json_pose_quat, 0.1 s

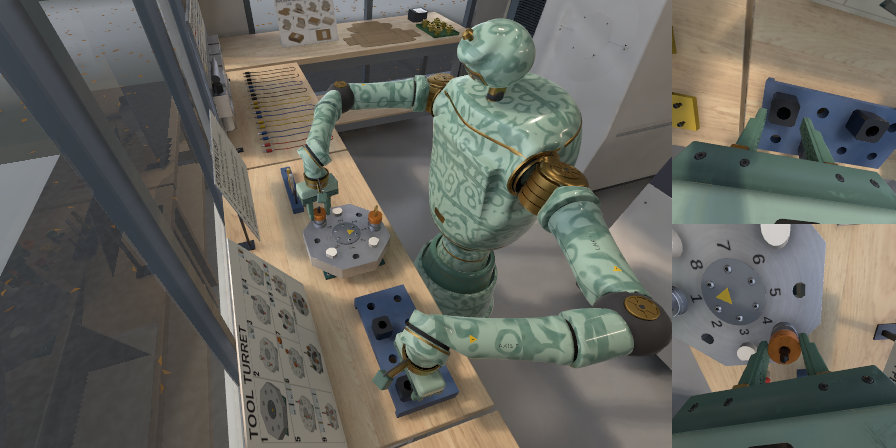R 537 -68 924, 1 1 -100, 99 16 1, 41. L 478 447 902, 0 0 -100, -1 -100 0, 48. Base. Camera 674 628 1621, -18 -66 -73, -96 29 -3
{"right": {"position": [0.537, -0.068, 0.924], "rotation": [0.000, 0.649, 0.761, 0.005], "gripper": 0.041}, "left": {"position": [0.478, 0.447, 0.902], "rotation": [0.001, -1.000, 0.003, -0.002], "gripper": 0.048}, "base": [0.000, 0.000, 0.000]}

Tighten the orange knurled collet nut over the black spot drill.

{"right": {"position": [0.537, -0.070, 0.924], "rotation": [-0.002, 0.826, 0.564, 0.002], "gripper": 0.031}}
